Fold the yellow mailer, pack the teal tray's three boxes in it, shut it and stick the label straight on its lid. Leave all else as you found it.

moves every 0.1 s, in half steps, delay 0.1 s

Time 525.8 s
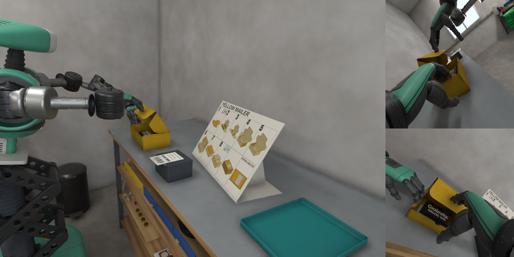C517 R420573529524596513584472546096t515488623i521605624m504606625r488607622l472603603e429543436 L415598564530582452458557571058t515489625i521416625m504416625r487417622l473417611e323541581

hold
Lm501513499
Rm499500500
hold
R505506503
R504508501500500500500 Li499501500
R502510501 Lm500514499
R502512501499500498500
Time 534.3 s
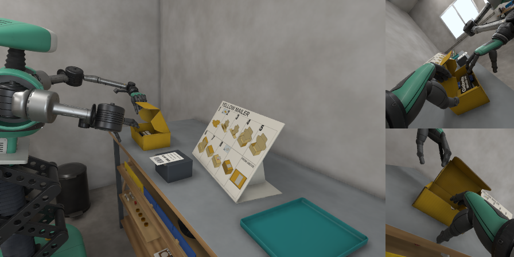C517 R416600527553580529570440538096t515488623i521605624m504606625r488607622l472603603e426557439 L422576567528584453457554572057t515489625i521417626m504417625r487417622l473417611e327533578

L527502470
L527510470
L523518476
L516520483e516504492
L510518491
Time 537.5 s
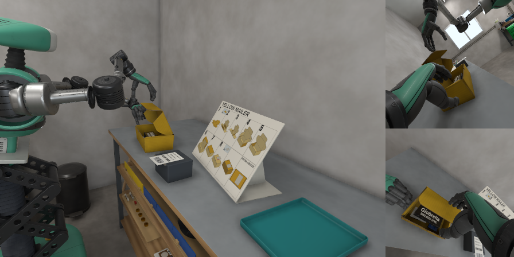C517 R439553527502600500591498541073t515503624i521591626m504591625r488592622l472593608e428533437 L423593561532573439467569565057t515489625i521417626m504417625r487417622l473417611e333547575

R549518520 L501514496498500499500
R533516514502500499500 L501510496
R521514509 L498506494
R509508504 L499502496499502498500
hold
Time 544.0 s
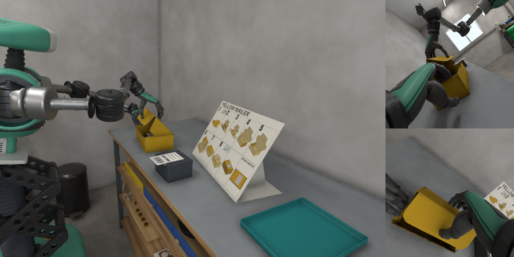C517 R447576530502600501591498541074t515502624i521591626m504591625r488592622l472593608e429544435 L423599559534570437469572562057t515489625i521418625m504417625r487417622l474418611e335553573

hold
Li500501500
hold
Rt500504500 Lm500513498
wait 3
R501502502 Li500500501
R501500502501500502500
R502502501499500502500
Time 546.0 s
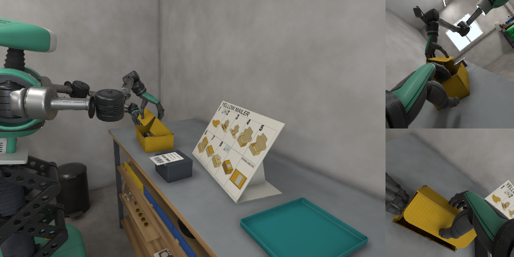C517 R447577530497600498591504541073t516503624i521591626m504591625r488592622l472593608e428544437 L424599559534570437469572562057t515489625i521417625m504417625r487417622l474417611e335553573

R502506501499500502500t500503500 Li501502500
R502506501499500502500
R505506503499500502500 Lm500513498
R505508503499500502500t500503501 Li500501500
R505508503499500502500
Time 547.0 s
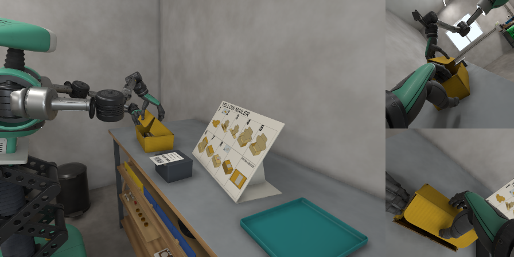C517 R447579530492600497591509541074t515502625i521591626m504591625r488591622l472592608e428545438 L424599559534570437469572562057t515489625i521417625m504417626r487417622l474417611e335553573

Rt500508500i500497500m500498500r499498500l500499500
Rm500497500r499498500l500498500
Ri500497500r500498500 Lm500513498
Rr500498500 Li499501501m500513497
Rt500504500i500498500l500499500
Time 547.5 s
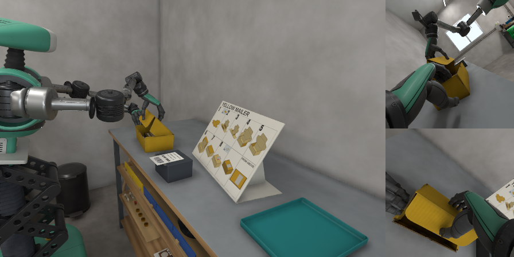C517 R447579531492600497591509541070t515505624i521590626m504589625r487586622l472587609e428545438 L424599559534570437469572562057t515489625i521417625m504417626r487417622l474417611e335553573

Rt500503500i500499500m500498500
Rt500502500
Rt500502500i501500500 L500512500
Rt500502500 L500506500
L499502502i501501499m501512498
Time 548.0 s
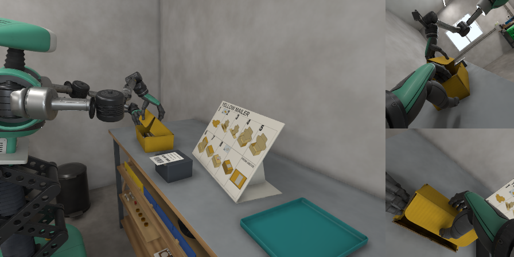C517 R448579531492600497591508541071t515504624i521590626m504589625r487585622l472586609e428545438 L424599559533570437469572563057t515489625i520417626m504418625r487417622l473417611e335553573

Rm500499500 L499498504i501501499
Rt501502501i499500500 L496496507
L494494510i500499500m500507499
L494490516m500495501
R500502500 L493488520m500490502
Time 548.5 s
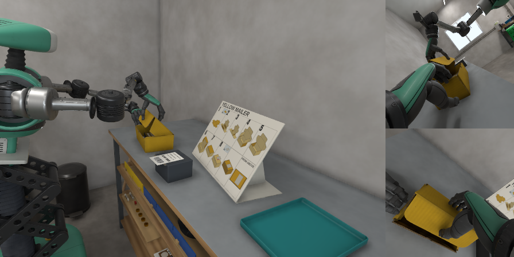C517 R448579531492600497591509541073t515502624i521590626m504589625r487584622l472586609e428545438 L423598560533571437468571563051t515489625i521418625m505429623r487417622l473417611e334551574

R499504498499500498500 L492486525m500490502
R498506499501500496500t500506500i500499500 L492482527
R496508499504500493500t500507500 L492482527
R495508497504500491500m500499500e503500487 L494482526
R493510496504502491500t501505500 L494482524
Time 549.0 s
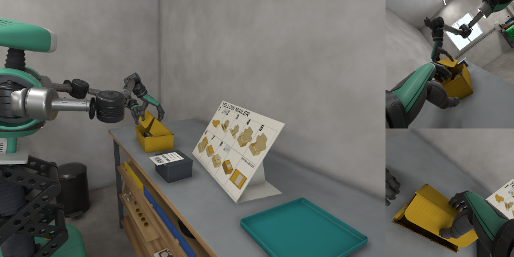C517 R447580530496600498591505541071t515503624i520590625m504589625r487584622l472586609e428545437 L421593567533571438468570563057t515489625i521418625m504417626r487417622l473417611e334550574

R493512498505502488500t500503500 L495484522
R493514498505500488500t500502500 L496486517
R493512498505500488500 L497488513
R495512497506500490500 L498492509
R495512497506500490500i501500500 L497496505
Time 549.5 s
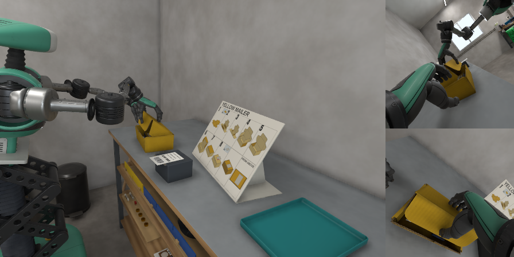C517 R446582530505600502591495541071t515503624i520589625m504589625r487585622l472586609e429546434 L420590572533571438468570563057t515489625i521418625m504417626r487417622l473417611e336550573

R495514497504500491500t501502500
R495512497504500491500
R498510499502500493500
R498508499501500496500
R500506500501500498500
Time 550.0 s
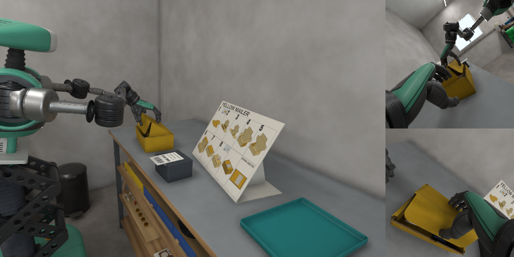C517 R445584529513599506590486540072t515502624i521590625m504589625r487584622l472586609e429548432 L419589572533571438468570563057t515489625i521418625m504417626r487417622l473417611e336550573

hold
hold
hold
Rt500503501
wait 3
R500502500
hold
R500504500499500498500
L500498500
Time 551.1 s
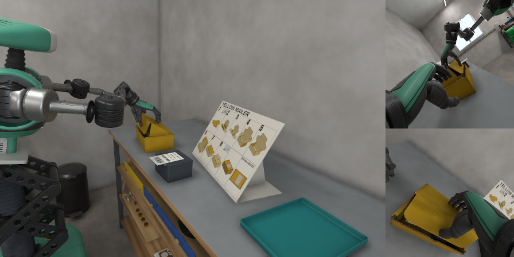C517 R445585529514599507590485540073t515502624i521590625m504589625r487584622l472586609e429548431 L419589572533571438468570563057t515489625i521418625m504417626r487417622l473417611e336550573

R500506500501500498500
R498506501503500495500
R498506499
R498506499501500496500t500504500
R498506499501500496500
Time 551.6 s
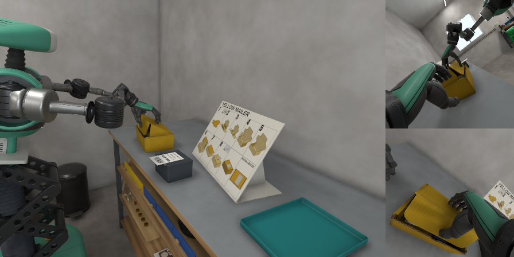C517 R444586529517598508590481540073t515502624i521590625m504589625r487584622l472586609e429549431 L419589572532571438468570563057t515489625i521418625m504417626r487417622l473417611e335550573

R499506498503500495500
R500504500503500495500m500499500
R500506500
R500506500501500496500
R499506498503500495500
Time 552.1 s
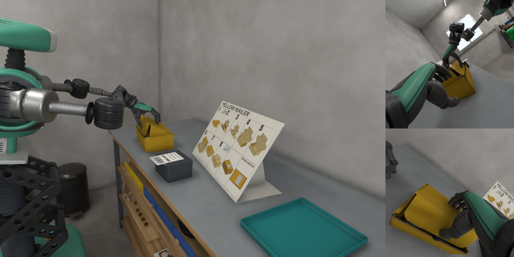C517 R444587529521597509589477540073t515502624i521590625m504589625r487584622l472586609e429550431 L419589572533571438468570563057t515489625i521418625m504417626r487417622l473417611e335550573

R499506498503500495500
R500506500503500495500
R500506500t500503500
R498506501501500498500e500496500
R498508499
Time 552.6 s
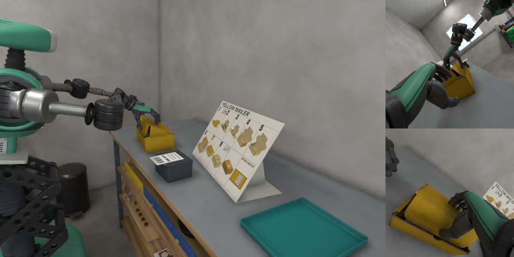C517 R444588529525596511588473540073t515502624i521590625m504589625r487584622l472586609e429551430 L419589572533571438468570563057t515489625i521418625m504417626r487417622l473417611e335550573

R499508498
R499508498499500502500
R500506500497500505500
R500506500498502507500
R500506500498502507500
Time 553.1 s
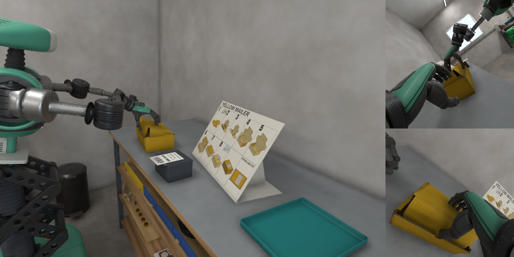C517 R443589529524597511588474540074t515501624i521590625m504590625r487585622l472586609e429550430 L419589572533571438468570563057t515489625i521418625m504417626r487417622l473417611e336550573

R500506500498500507500
R500506500498500507500
R499506498498500507500
R500506500497500505500
R502506499497500505500
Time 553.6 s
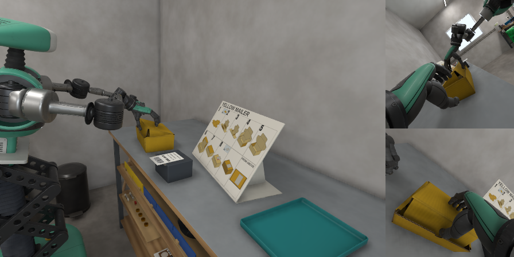C517 R443589529520598509589478540071t515504624i521590625m504590625r487584622l472586609e429551430 L419589572533571438468570563057t515489625i521418625m504417626r487417622l473417611e336550573

R502506499498500507500
R500506500498500507500
R500506500498500507500t500500501m500501500r500507500l500507499
R500504500496500507500
R502504499496500507500
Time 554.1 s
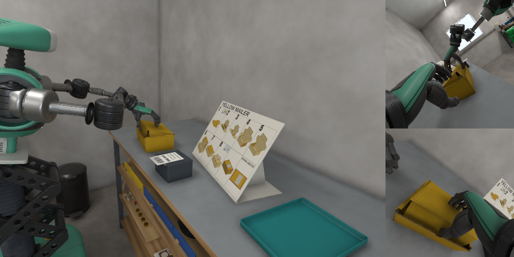C517 R443590529516598507590482540071t515504625i521590625m504589624r487588622l472590609e429551431 L419589572533571438468570563057t515489625i521418625m504417626r487417622l473417611e336550573

R502506499498500507500t500499499i500501500m500501501
R500506500498500507500t500499499i499501500m500501501
hold
R502504499497500505500m500501501
R502506499498500507500
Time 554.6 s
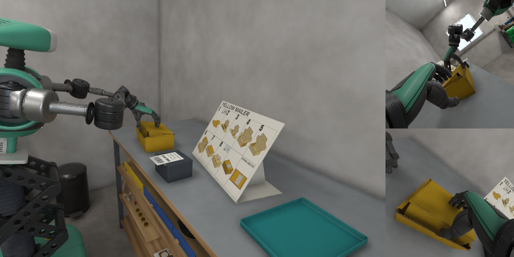C517 R443590529513599505591486540073t515503624i521591625m504590625r487591622l472593608e429550431 L419589572533571438468570563057t515489625i521418625m504417626r487417622l473417611e336550573

R500506500498500507500m500501501
R500504500498500507500
R500504500498500507500
R500504500498500507500
R500504500497500505500
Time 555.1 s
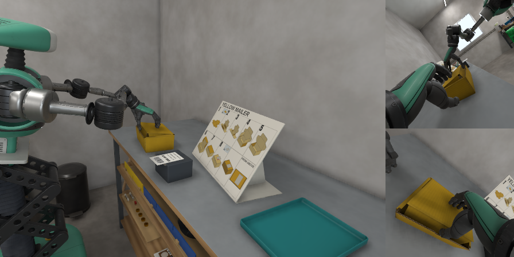C517 R443591528508600504591491540073t515503624i521591625m504591625r487591622l472593608e429550432 L419589572533571438468570563057t515489625i521418625m504417626r487417622l473417611e336550573

R500504500497500505500
R500506500498500507500m499501501
R500506500498500507500
R500504500498500507500
R502502499498500507500
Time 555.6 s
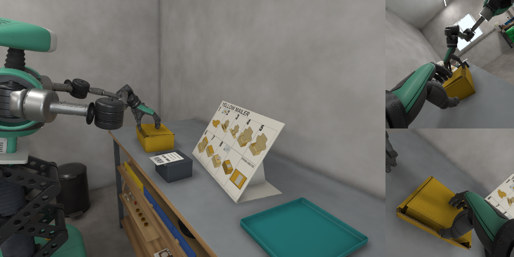C517 R443591529504600502591496540073t515503624i521591625m504591626r487591622l472593608e429551432 L419589572533571438468570563057t515489625i521418625m504417626r487417622l473417611e336550573

R502502499498500507500m500501500
R502504501497500505500
R502504501497500505500
R500504500497500505500
R500504500498500507500
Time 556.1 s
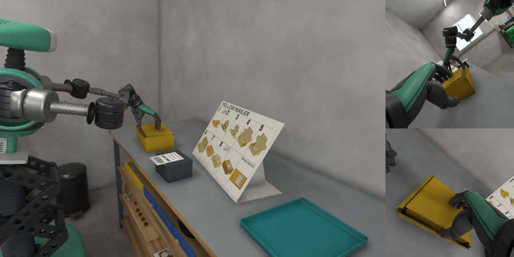C517 R443591529500600500591500540073t515503624i521591625m504590625r487591622l472593608e428550433 L419589572533571438468570563057t515489625i521418625m504417626r487417622l473417611e336550573

hold
R502504499497500505500
R502504499497500505500
hold
Rm500502500
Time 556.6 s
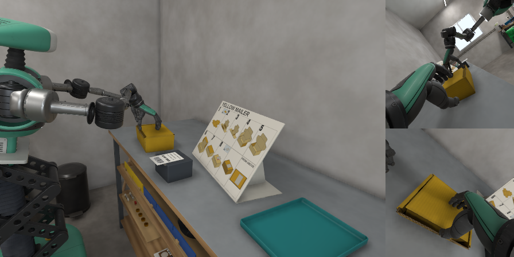C517 R444592529496600498591504540073t515503624i521591625m504590625r487591622l472593608e428550434 L419589572533571438468570563057t515489625i521418625m504417626r487417622l473417611e336550573

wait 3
R500502500
Rm499502500
hold
hold
R500502500
R500504500
R498506501i501500500m500503500
R498508501
R498508501
Rm500502501
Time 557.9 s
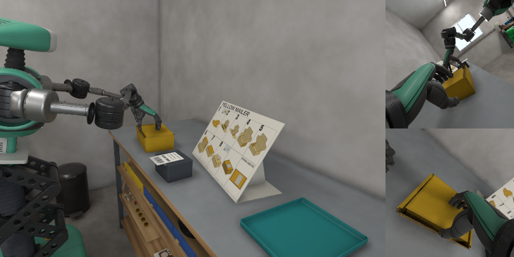C517 R443592529497600498592504540073t515503624i521591625m504591625r487591622l472593608e428551434 L419589572533571438468570563057t515489625i521418625m504417626r487417622l473417611e336550573

hold
hold
R498508501499498504500
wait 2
R498504501
R498500501
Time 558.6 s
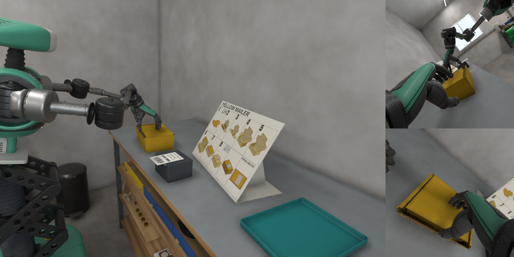C517 R443592529496600499591504541073t515503624i521591625m503591625r487591622l472593608e428551434 L419589572533571438468570563057t515489625i521418625m504417626r487417622l473417611e336550573

R498494501m501502501
R498488501
R498482501m501500500e502486501
R498480499500500500500m500498500
R498482499
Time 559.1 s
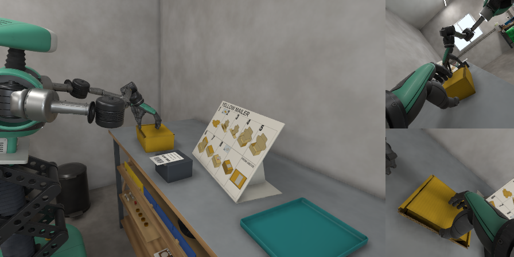C517 R443590529495600498591505541074t515503624i521591625m505593626r487591622l472593608e428550434 L419589572532571438468570563057t515489625i521418625m504417626r487417622l473417611e335550573

R498488499
L500500500
Rm500500499
hold
hold
hold
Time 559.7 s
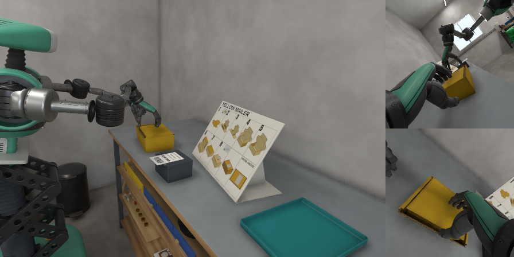C517 R443588529495600498591505541073t515503624i521591625m504591625r487591622l472593608e429548434 L419589572533571438468570563057t515489625i521418625m504417626r487417622l473417611e336550573

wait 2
R500492500501500496500
R499484498504500491500
R499478498507500486500
R501474496510500481500
R502468493512500474500
R504464491513500470500
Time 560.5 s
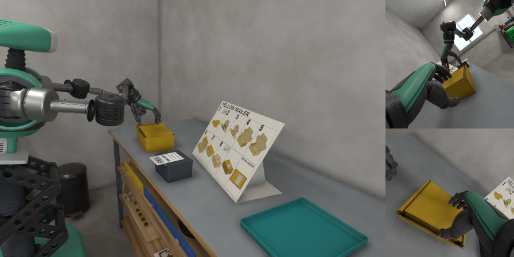C517 R443584528505600502591495541073t515503624i521591625m504591625r487591622l472593608e429547432 L419589572532571438468570563057t515489625i521418625m504417626r487417622l473417611e336550573

R505466488512500468500
R507472486512500468500
R506478482515498469500e503494470
R503484481515498469500
R505486478515498469500
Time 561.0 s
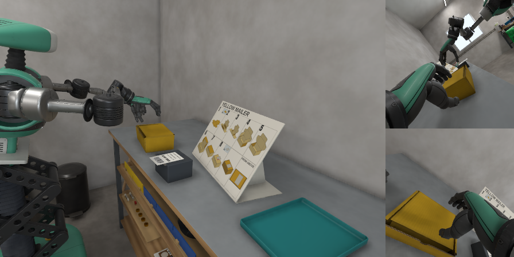C517 R446576526532594515585465539073t515503624i521591625m504591625r487591622l472593608e430546426 L419589572532571438468570563057t515489625i521418625m504417626r487417622l473417611e336550573

R506492476513498470500
R510492475515498469500
R511494472515498469500
R512496468515498469500e498506459
R513498463514498467500
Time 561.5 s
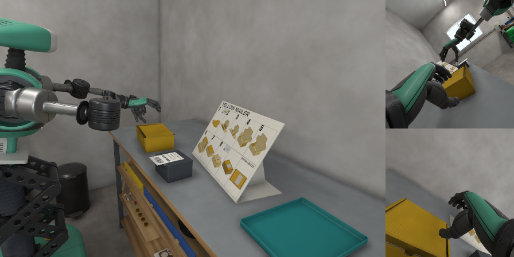C517 R448573521554580526573440534073t515503624i521591625m504591625r487591622l472593608e430548416 L419589572532571438468570563057t515489625i521418625m504417626r487417622l473417611e336550573

R515500461514498467500
R514506457515498469500
R509512448515498469500
R507514438515498469500
R503516431515496469500e480510437
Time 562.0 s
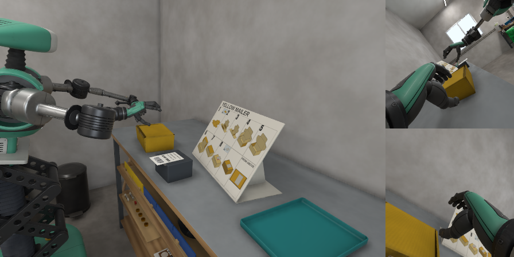C517 R453572509574555538549417525073t515503624i521591625m504591625r487591622l472593608e428551404 L419589572532571438468570563057t515489625i521418625m504417626r487417622l473417611e336550573

R499518426517496469500
R497520418517498471500
R494524413514498474500
R491526409512498476500
R487530408510496481500e466496441
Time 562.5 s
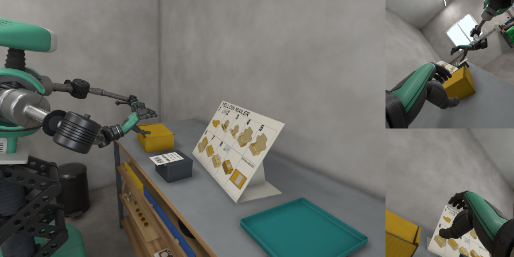C517 R453576490584528546525404513073t515503624i521591625m504591625r487591622l472593608e422554387 L419589572532571438468570563057t515489625i521418625m504417626r487417622l473417611e336550573

R486534407509496485500
R487536408509498485500
R487540408509500485500
R488540408509498485500
R493538409507498488500
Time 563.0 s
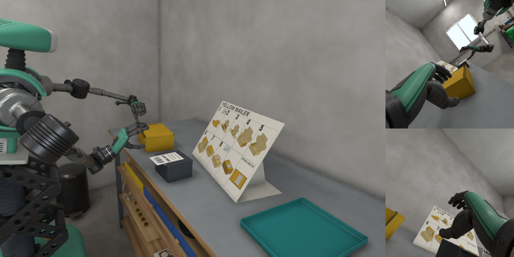C517 R449584466586512550510401506073t515503624i521591625m504591625r487591622l472593608e413553373 L419589572532571438468570563057t515489625i521418625m504417626r487417622l473417611e335550573

R497536408506498490500
R504536406504500491500
R513534408504500493500
R523528422503500495500
R530520441501500498500
